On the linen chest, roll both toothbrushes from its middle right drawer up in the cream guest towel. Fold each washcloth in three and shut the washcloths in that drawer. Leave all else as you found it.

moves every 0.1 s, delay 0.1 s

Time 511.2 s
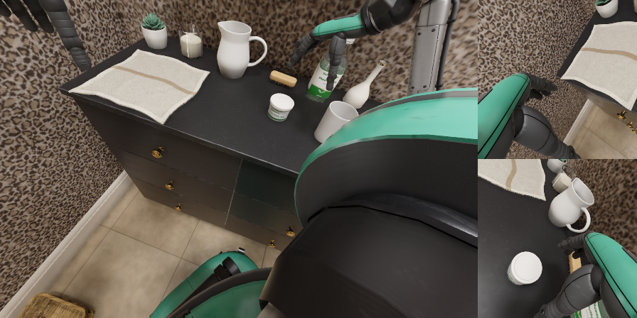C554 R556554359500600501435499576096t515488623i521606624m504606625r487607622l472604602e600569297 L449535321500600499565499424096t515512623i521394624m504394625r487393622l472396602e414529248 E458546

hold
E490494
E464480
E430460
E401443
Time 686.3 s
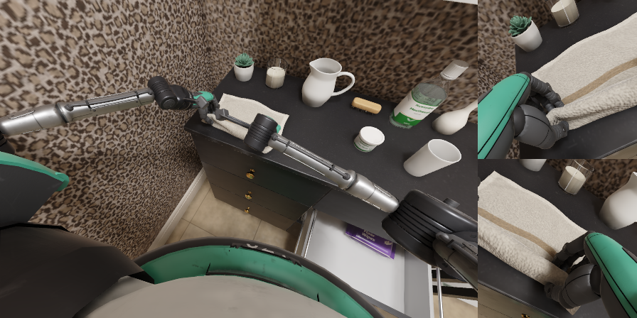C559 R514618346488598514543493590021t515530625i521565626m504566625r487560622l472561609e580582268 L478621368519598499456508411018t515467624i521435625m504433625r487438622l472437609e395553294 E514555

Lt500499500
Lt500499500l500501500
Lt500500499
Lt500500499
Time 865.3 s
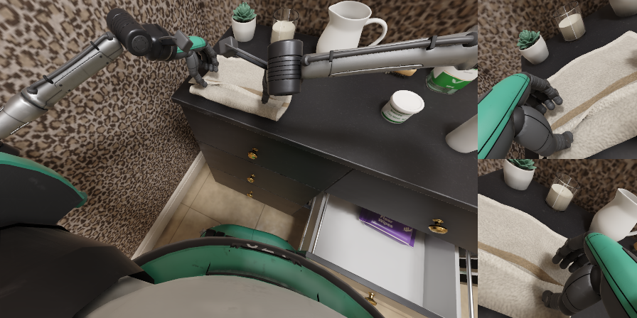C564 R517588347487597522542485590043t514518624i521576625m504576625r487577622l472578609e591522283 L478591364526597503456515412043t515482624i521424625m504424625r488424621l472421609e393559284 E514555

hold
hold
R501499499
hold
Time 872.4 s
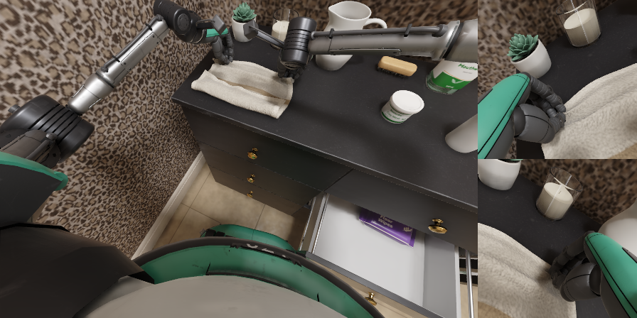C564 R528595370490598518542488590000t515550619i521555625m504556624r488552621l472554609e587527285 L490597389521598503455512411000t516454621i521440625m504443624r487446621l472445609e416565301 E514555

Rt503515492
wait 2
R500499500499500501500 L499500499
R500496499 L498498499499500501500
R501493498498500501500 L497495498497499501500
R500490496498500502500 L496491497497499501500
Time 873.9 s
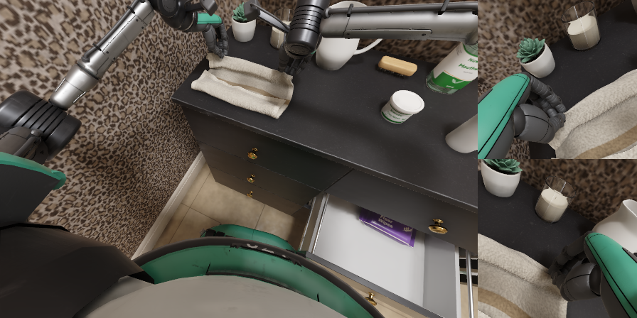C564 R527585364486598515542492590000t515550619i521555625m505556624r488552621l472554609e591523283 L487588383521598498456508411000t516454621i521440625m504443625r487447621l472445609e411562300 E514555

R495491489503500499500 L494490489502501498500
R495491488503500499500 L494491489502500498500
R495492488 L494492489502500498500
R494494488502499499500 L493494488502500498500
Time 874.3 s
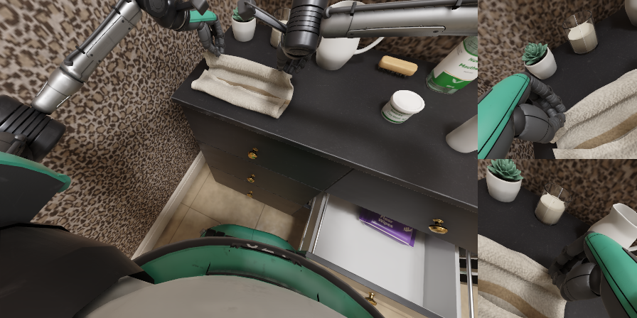C564 R525581359487597520542487590000t515550619i520556625m505556624r488552621l472554609e592520282 L485584379524597502456512411000t516454621i521440625m504443625r487447621l472445609e406561296 E514555

R494495488503499499500 L493495488503500499500
R494496487504500498500 L494496488504500499500
R494497487504500498500l500499500 L494497487504501498500
R494497487503500498500e498494500 L493497487504501498500
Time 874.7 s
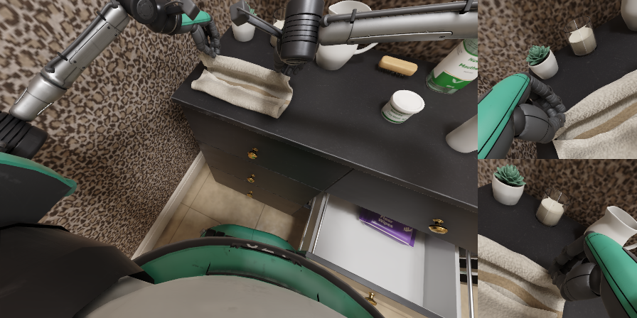C564 R522579354489596524541483589000t515550619i520556625m505556624r488552621l472554609e592519281 L482582374526596506456517412000t516454621i521440625m504443625r487447621l472445609e400560292 E514555

R494497486503499498500 L493497487504500498500
R493497486504499497500 L493497486504500499500
R493499486504500497500r500499500 L493499486504500499500
R493498487503500498500 L493499486504501498500i499518493
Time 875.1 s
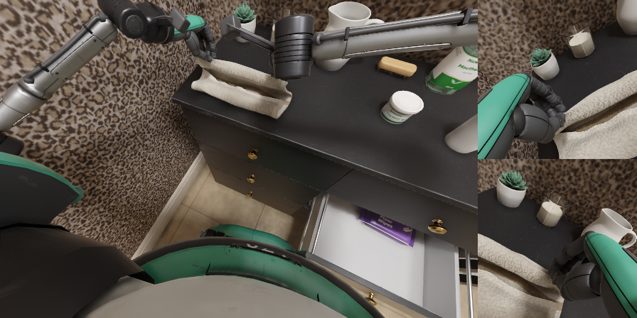C564 R520578349491595529540476589000t515550619i520556625m505556624r488552621l472553609e592517281 L479581369528595511456523413000t516453621i521440625m504443625r487447621l472445609e394558286 E514555

R494499486503500498500 L493499487504501498500
R494499486504500497500 L494499487504500498500r500501500
R494501486504500497500e494496503 L494500487505500498500l500501500
R493502487504499497500 L494501487505500498500
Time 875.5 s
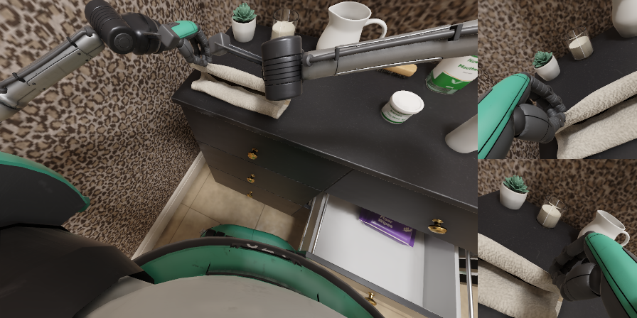C564 R517578344495594535539470587000t515550619i520556625m505556624r488551621l472553609e590517282 L477581364531594517456530415000t516453621i521440626m504443625r487447621l472445609e387553279 E514555

R493503488505499497500 L493503487505500498500
R494504488505500497500m500493497 L494504487505501498500
R494506487505500497500 L494507487506501498500
R494507487505499497500 L494507488506501497500
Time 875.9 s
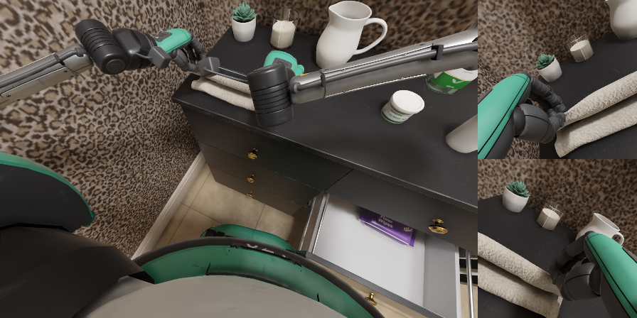C564 R515579339498591541537463585000t515550619i520556625m504556624r488551621l472553609e587517284 L474581358534591524457537418000t516453621i521440626m504443625r487448621l472446609e382544273 E514555

R494508487506499497500 L495508488505501497500
R495509487506500497500e488503506 L496509488505501497500e497463498
R495509488505500497500e491501505 L495509488506500498500e499468499
R495508489505500497500e486505506 L494508487505501498500
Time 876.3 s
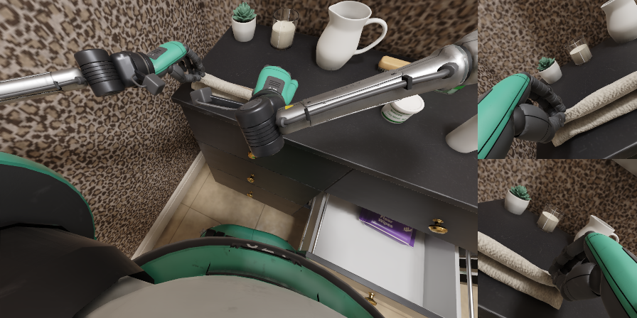C564 R512582334501588548535454582000t515550619i520555625m504555624r488551621l472553609e582519286 L472585354537587531458546422000t516453621i521440626m504443625r487448621l472446609e379531270 E514555

R495509488505500497500e486507506 L494508488505500497500
R494510488505499497500 L494510489505500497500
R495508490506499497500 L495507491506500497500
R495510490505500497500 L495509489506501497500m500509496
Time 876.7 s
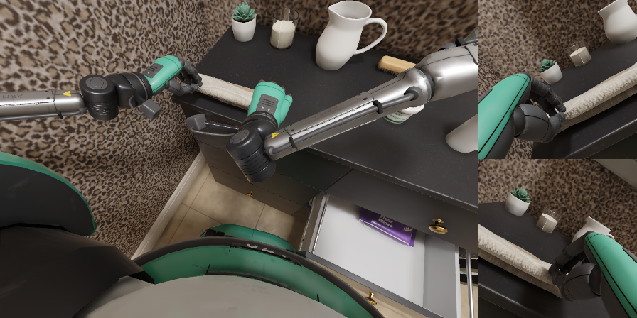C564 R510585329504584555533447578000t515550619i520555625m504555624r488551621l472553609e576521288 L470588349540584537459553425000t517453621i521440626m504443625r487448621l472446609e378524269 E514555

R496509491505500497500 L496508490505501497500
R496508492504500498500 L497508492504501498500
R497506494503500499500 L498506494503500498500
R498504496502500499500 L499504496502500499500
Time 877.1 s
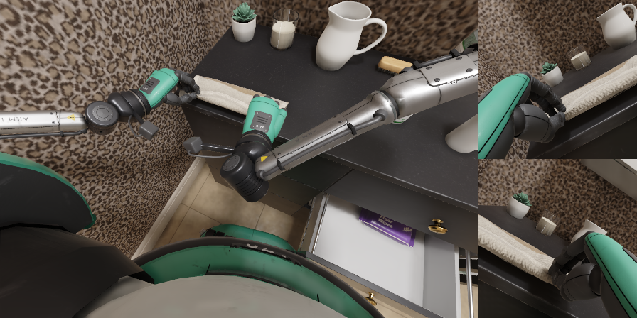C564 R509589326507579561530440574000t515550619i520555625m504555624r488551621l472553609e571525290 L468592345543579543461559430000t516453621i521440626m504443625r487448621l472446609e378524267 E514555

R500502498 L500502498
L500501499501500500500
hold
hold
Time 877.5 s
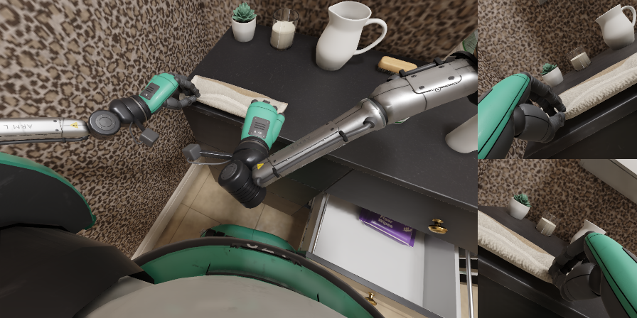C564 R508590325508578562530439573000t515550619i520555625m504555624r488551621l472553609e569526291 L468593344544578545461561431000t516453621i521440626m504443625r487448621l472446609e378525267 E514555

R499500499501500500500 L499500500
R499501498501500499500 L499501499501500500500
R499502496502500499500 L498502497502500499500
R498503496502500499500 L498503496502500499500
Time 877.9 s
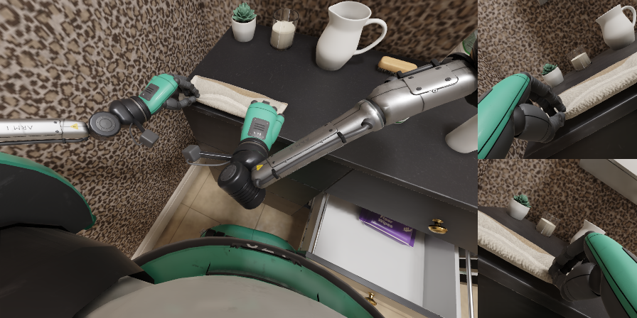C564 R508591324508578563530438573000t515550619i520555625m504555624r488551621l472553609e569527291 L467593344544577545461562432000t516453621i521440626m504443625r487448621l472446609e378525267 E514555

R498504495503500499500 L497504495503500499500
R498505495503500498500 L498504495503500498500
R498505494503499498500e490501502 L498505495503501498500
R498504495503500498500e484495502 L498505495503501498500
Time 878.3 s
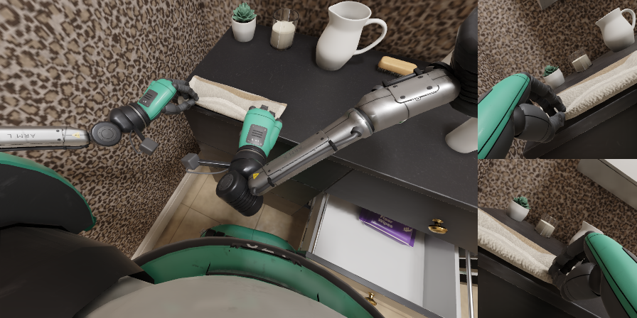C564 R507592323510575566529435570000t515550619i520555625m504555624r488551621l472553609e566529291 L466595342546575548463565434000t516453621i521440626m504443625r487448621l472446609e378525267 E514555

R498505496504500498500e475488502 L498505495503500498500
R498505496504500499500e470483501 L498505496503500498500
R498504497503500499500e471486499 L498506496503500499500
R499503498502501499500e476489498 L498505497503500499500
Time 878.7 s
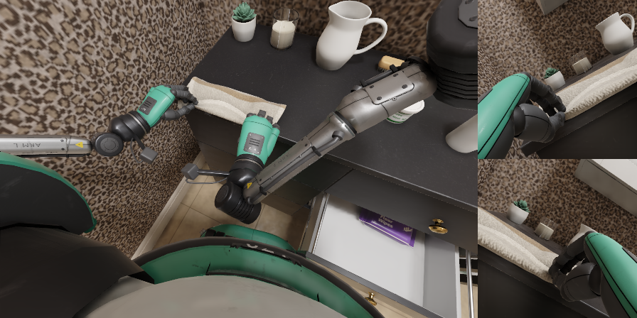C564 R506594321511571569527431567000t515550619i520555625m504555624r488551621l472553609e556525292 L466597341548571551464569437000t516452621i521440626m504443625r487448621l472446609e378527267 E514555

R500502498502501499500e482494498 L499504498502500499500
R500502498501500499500e490497499 L500503498501500499500
R500501499e494499499
L500500500
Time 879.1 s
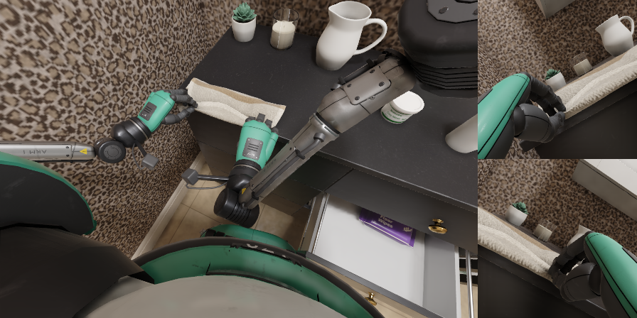C564 R506596320512569571526428565000t515551619i520555625m504555624r488551621l472553609e549522292 L465599340549569553465572439000t517452621i521440626m504443625r487448621l472446609e378529268 E514555

hold
hold
R498501497t503512494i500487494m500494497r500501500l500501500e493499499 L499500497t502484492i499517494m501507497r500499500l500499500
R495501494t502501500i500493498m500498499r500504501l500504500e487497498 L498501493t500495498i499511496m500503498r500496501l500496500
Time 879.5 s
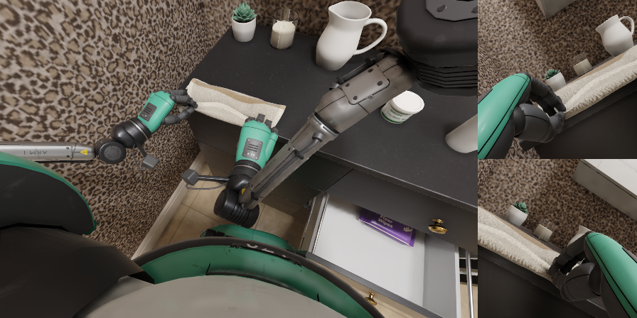C564 R506596320512569571526429565000t515551619i520555625m504555624r488551621l472553609e548521292 L465599340549569553465572439000t517452621i521440626m504443625r487448621l472446609e378529268 E514555

R494501490t500484504i500506500m500507500r500511500l500508500e483496497 L496501489t499514503i500498499m500494500r501492500l499490500
R494499488499500501500t500484505i500504501m500504501r500508500l499507500e486494497 L495500487498500501500t498513503i500501499m500497500r500493500l500493500
R494495486496500502500t501479505i500509501m500510502r500508500l499510500e495493498 L494496486496500502500t499520504i500494500m500492501r500492500l500493500
R493489486494500503500t500491502i500504501m500503501r500503500l500505500 L493489486494500503500t499509502i500497501m500498501r500496500l501497500
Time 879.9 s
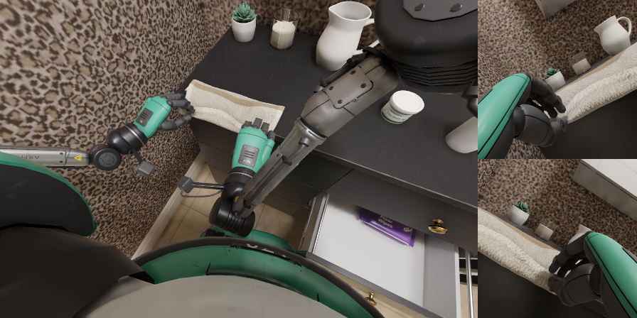C564 R504596316511570571526429566008t515537623i521559625m504560625r488560621l472561609e543520291 L463599335548570552465570438009t515464623i521440625m504439625r488440621l472438609e378526267 E514555

R495481489491501504500t500491501i500508500m500507500r500507500l500508500e519491501 L495480489492500504500t500509500i500493500m500493500r500492500l501492500
R497477492490501505500t500490500i500511500m500510500r500510500l500510500e530492502 L497476493491500505500t500510500i500490500m500490500r500490500l500489500e506459489
R499483496t500485500i500515500m500515500r500516500l500514500e522497501 L499483496494500503500t500514500i500485500m500485500r500484500l500487500
R499493499t500487500i500512500m500513500r500513500l501513500 Lt500512500i500488500m500488500r500489500l500489500
